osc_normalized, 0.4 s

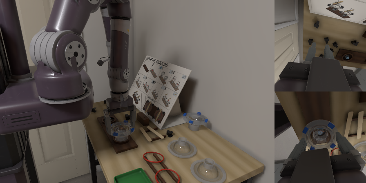R 253 -48 76, 0 0 -100, 100 4 0, 94. L 348 323 133, -1 0 -100, 5 -100 0, 28. Base. Camera 47 -703 483, 37 86 -35, 92 -39 -1

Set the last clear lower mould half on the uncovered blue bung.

[0.163, -0.103, 0.174, -0.004, -0.001, -0.283, -1.00, -0.002, 0.001, 0.000, 0.000, 0.000, 0.000, 0.40, 0.000, 0.000, 0.000]
